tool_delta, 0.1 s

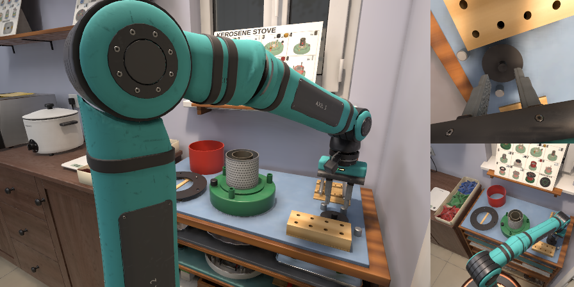R 331 372 599, 0 100 0, -85 0 53, 36. Camera 449, -1 31 95, 100 3 0

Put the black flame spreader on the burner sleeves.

R500500506
